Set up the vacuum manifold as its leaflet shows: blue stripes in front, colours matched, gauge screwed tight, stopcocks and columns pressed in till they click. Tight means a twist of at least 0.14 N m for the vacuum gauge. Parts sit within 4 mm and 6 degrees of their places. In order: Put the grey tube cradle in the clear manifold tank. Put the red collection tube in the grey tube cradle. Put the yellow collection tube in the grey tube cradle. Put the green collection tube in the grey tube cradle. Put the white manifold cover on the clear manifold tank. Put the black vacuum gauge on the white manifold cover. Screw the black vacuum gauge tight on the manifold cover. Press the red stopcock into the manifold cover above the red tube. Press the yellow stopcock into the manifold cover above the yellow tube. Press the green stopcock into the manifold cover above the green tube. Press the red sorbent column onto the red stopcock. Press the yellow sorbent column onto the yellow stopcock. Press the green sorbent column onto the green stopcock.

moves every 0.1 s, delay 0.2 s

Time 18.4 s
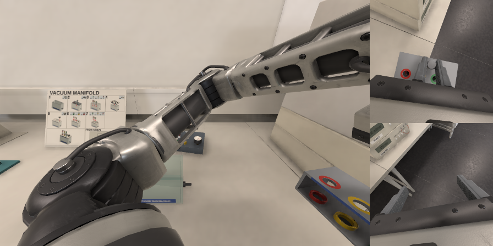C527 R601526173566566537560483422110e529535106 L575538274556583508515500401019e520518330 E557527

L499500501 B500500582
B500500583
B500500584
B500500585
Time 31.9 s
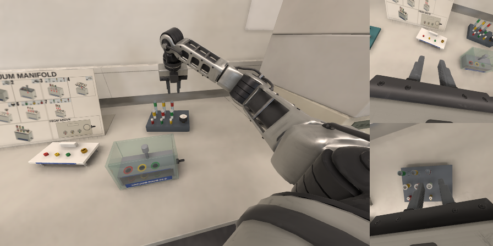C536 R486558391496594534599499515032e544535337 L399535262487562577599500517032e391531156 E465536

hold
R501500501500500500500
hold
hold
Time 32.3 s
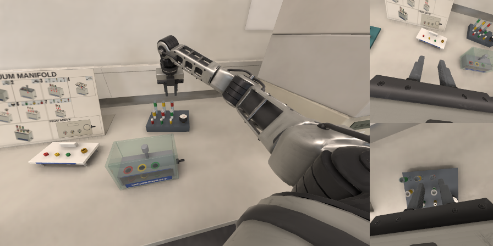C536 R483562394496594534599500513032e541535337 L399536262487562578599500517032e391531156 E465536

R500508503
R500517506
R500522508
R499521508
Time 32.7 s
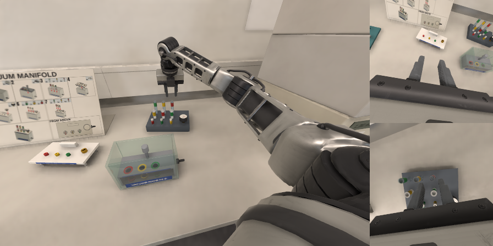C536 R483565395496594534599500513032e541536337 L399536262487562578599500517032e391531156 E465536

R499520507
R499516506
R500510504
hold
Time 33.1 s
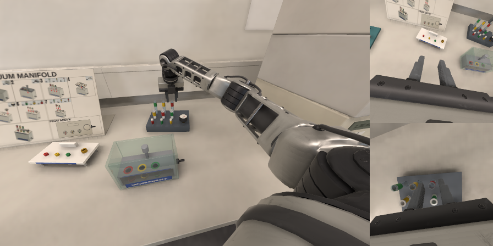C536 R483573398496594534599500513032e540539337 L399536262487562578599500517032e391531156 E465536

hold
R500499500500500501468
hold
R500500500500500500500
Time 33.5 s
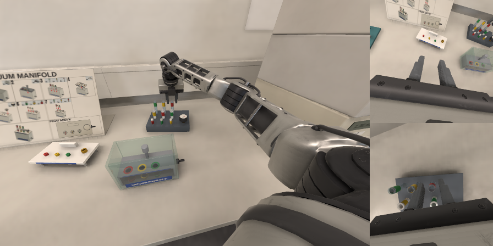C536 R483575399496594534599500513031e540540337 L399536262487562578599500517032e391531156 E465536

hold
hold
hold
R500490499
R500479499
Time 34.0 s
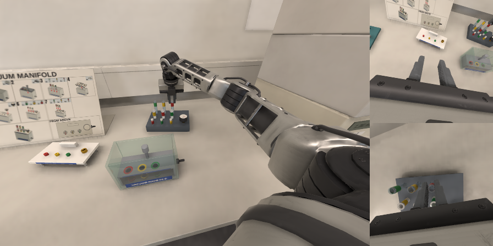C536 R483575399495594534599500513015e540540336 L399536262487562578599500517032e391531156 E465536

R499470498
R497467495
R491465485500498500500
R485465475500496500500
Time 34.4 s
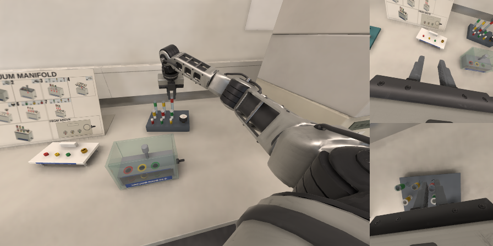C536 R483567399495594534599500513015e539537337 L399536262487562578599500517032e391531156 E465536

R482468466500496500500
R481472460500496500500
R482478456500497500500e501485499
R484483453e502480499
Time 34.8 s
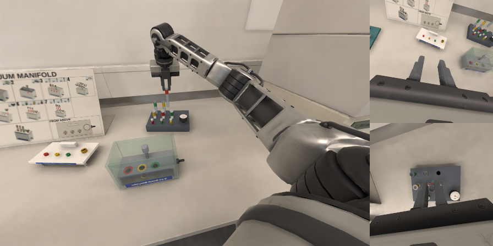C536 R477552389494594534598500517015e537531337 L399536262487562577599500517032e391531156 E465536

R486488451e503478498
R486491449e503474496
R486493449e499474495
R487494449e497472493
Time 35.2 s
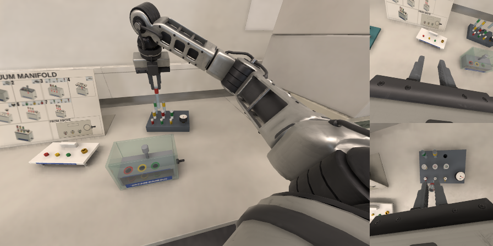C536 R470545369493594535598500520015e538524336 L399536263487562578599500517032e391531156 E465536

R487495448e495469491 L500499500
R488494448499499500500e493468489
R489494448499497500500e489475490
R490494448499495500500e488478489
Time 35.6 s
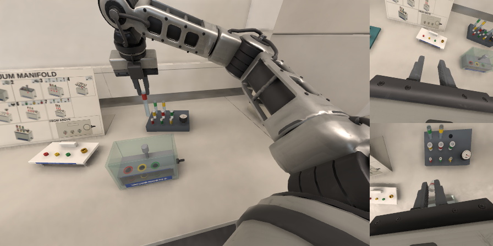C536 R464541347493594535598500520015e537511333 L399535262487562577599500517032e391531156 E465536

R490493448499495500500e487477487
R491493448499495500500e484481487
R492495451500494500500
R493498458500495500500
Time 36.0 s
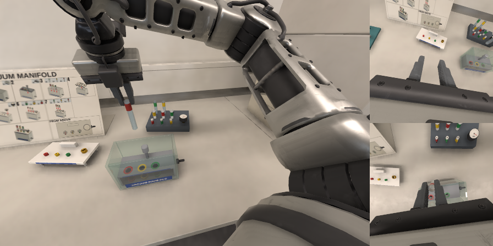C536 R460539325491594534597500526015e532500328 L399536262487562577599500517032e391531156 E465536

R495505472499497500500 L500500500
R498512486
R500510496
hold
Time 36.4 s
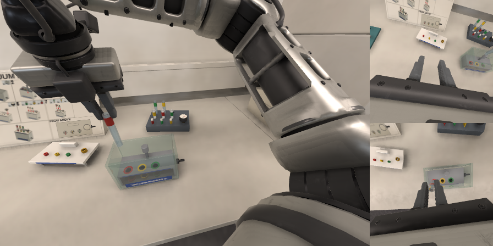C536 R457538307489594533595500532015e525496324 L399535262487562578599500517032e391531156 E465536

hold
hold
R499509500500500499500
R499519500
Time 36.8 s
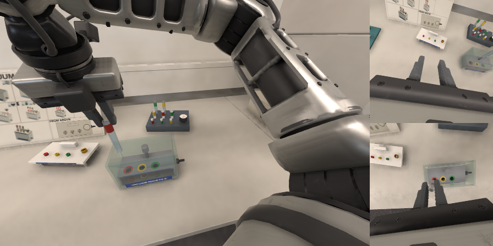C536 R456541306488594532595501532015e525497325 L399535262487562578599500517032e391531156 E465536

R499527500
R500531500
R500532500
R500530500
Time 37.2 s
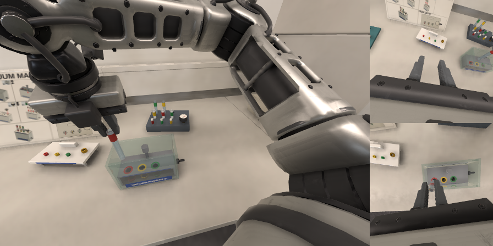C536 R456549306489594532595500532015e524500326 L399535262487562577599500517032e391531156 E465536

R500526500
R500522500
R500522500
R500523500
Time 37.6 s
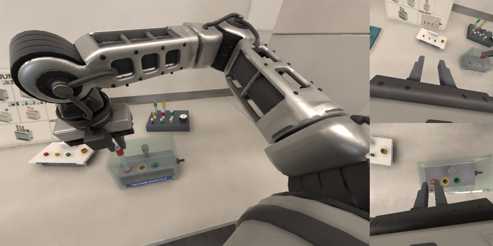C536 R456562306489594532595500532015e522506328 L399535262487562577599500517032e391531156 E465536

R500521500
R500517500
R500510500
hold
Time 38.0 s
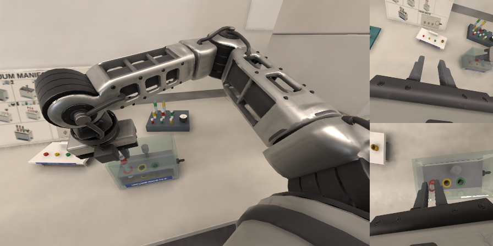C536 R456571306489594532595500532015e521510329 L399535262487562577599500517032e391531156 E465536

hold
R500499500499500500514
R500500500499500500508
R500500500500500500500
hold
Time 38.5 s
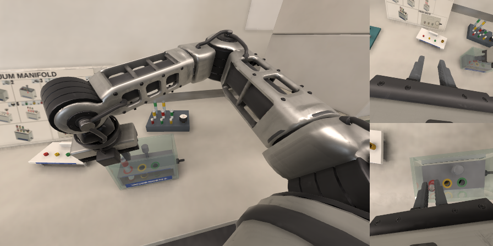C536 R456572306489594532595500532023e521512330 L399535262487562578599500517032e391531156 E465536

R500498499
R501491497
R503482496e502487496
R505476501
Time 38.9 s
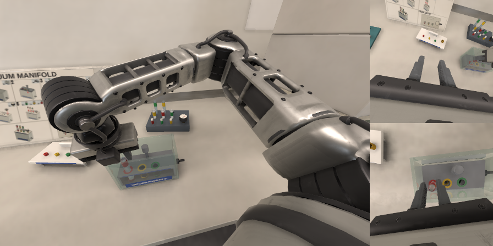C536 R456572306489594532595500532023e521512330 L399535262487562578599500517032e391531156 E465536

R506475512500501500500
R507479528500503500500
R509485541500503500500
R509488548500503500500
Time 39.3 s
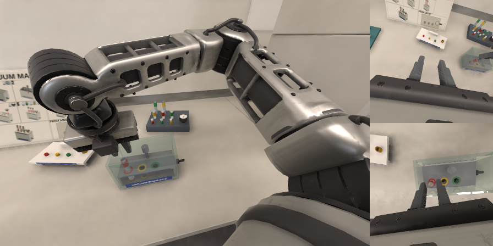C536 R458563307489594532595500532023e524507329 L399536262487562578599500517032e391531156 E465536

R509490550500504500509
R509491549501504500500
R509493549501503500500
R508494550500503500500
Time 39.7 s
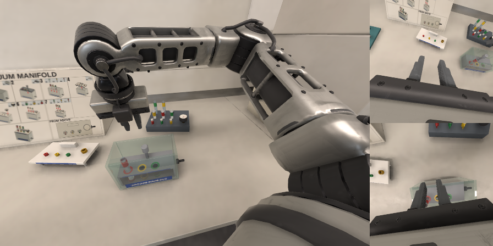C536 R462557326491594532596500527031e535508332 L399536262487562578599500517032e391531156 E465536

R507496550500503500500
R507498550501503500500
R507500550501503500500
R507501550
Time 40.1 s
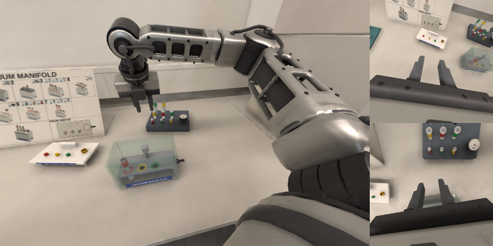C536 R465555348493594532597500523032e541511333 L399536262487562578599500517032e391531156 E465536

R506503550501503500500
R506505550501503500500
R506507549501503500500
R506508547501503500500
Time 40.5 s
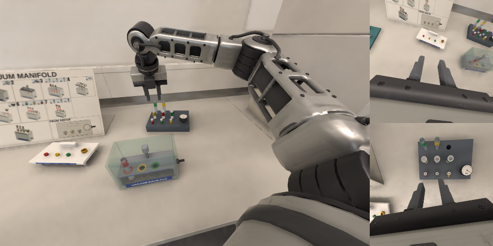C536 R469555370494594533598500519032e541514334 L399536262487562578599500517032e391531156 E465536

R505509543501503500500
R503511530
R501511517501501501500
R499507508
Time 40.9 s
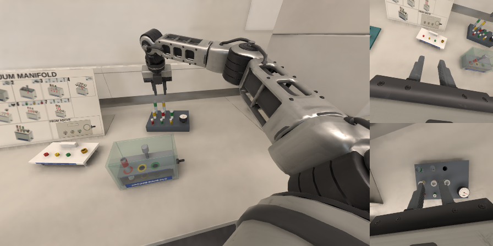C536 R472559390496594534599499514032e535517334 L399536262487562577599500517032e391531156 E465536

hold
hold
hold
R500509502
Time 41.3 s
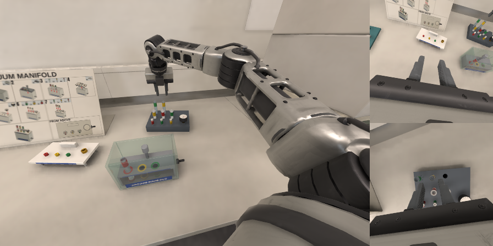C536 R472562395496594534599500513032e533519335 L399536262487562577599500517032e391531156 E465536

R500519505
R501524508499501500500
R500522508
R499520507
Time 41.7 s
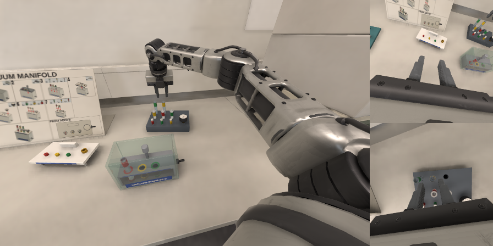C536 R472566396495594534599500513032e533521335 L399536262487562578599500517032e391531156 E465536

R499516506
R500510503
hold
hold
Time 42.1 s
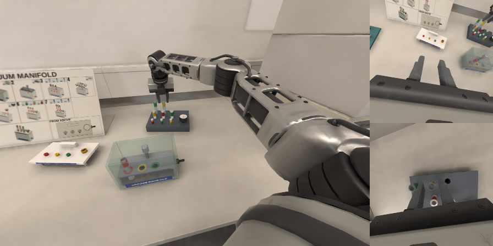C536 R472574399496594534599500512032e531525335 L399536262487562577599500517032e391531156 E465536

hold
R500500500500500500468
hold
hold
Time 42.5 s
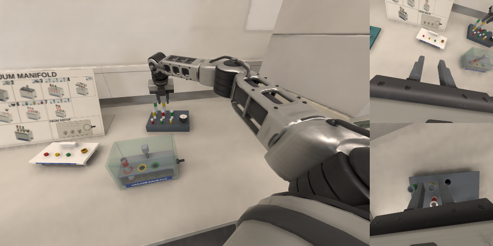C536 R472575399496594534599500513031e531526335 L399536262487562578599500517032e391531156 E465536

hold
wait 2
R499490500
R499479500
R499470499
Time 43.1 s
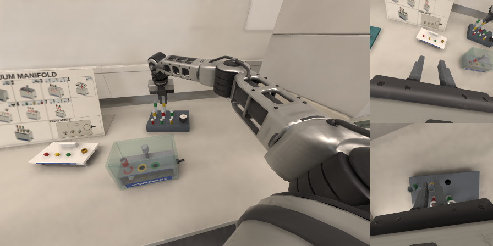C536 R472575399496594534599500513015e531526335 L399536262487562577599500517032e391531156 E465536

R499467496
R498464487500499499500
R496464477500498499500e508478496
R495466467500498500500
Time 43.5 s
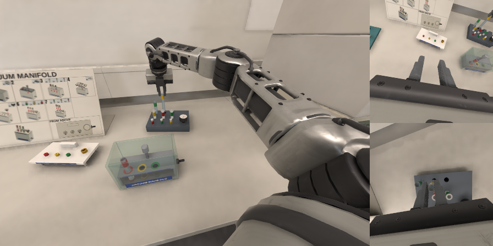C536 R471562398496594534599500513015e530520334 L399536262487562577599500517032e391531156 E465536

R495470461500498500500
R495476456499497500500
R496481452499496500500
R497485450499496500500
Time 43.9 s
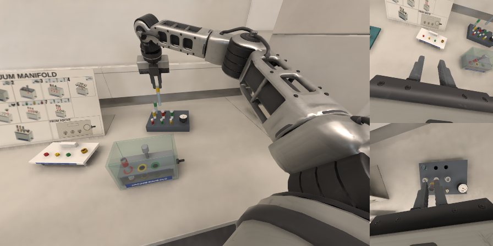C536 R469548383495594534599500516015e535512333 L399536262487562578599500517032e391531156 E465536

R497488449499496500500
R497491449499496500500
R497492449500496500500
R498493449500497500500
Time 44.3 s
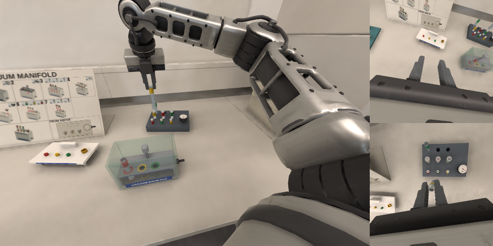C536 R468542362492594534598500522015e541507332 L399536262487562578599500517032e391531156 E465536

R498493448499497500500e499487494
R498494448499497499500
R499495448499497499500
R499497448499497500500
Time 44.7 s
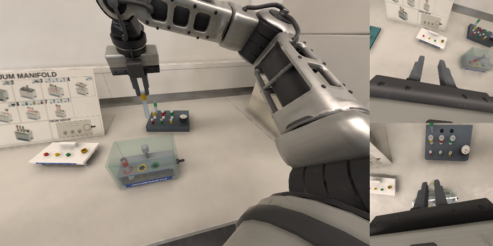C536 R467538340491594534596500527015e542503330 L399536262487562577599500517032e391531156 E465536

R499498449
R499499452500498500500
R499501458500498500500
R500508473
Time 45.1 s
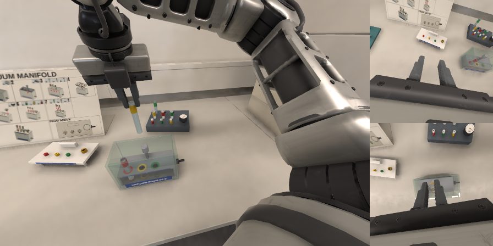C536 R466537318490594533595500530015e538498327 L399535262487562577599500517032e391531156 E465536

R500513488499499500500
R500510497
hold
hold
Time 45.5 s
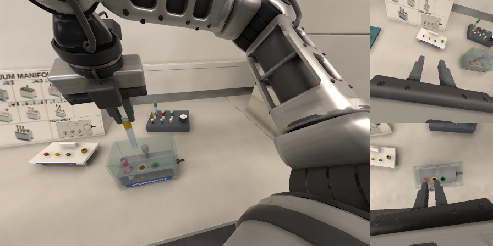C536 R466540308489594533595500532015e534496326 L399535262487562577599500517032e391531156 E465536

R500510500
R499520500
R499527500
R500530500
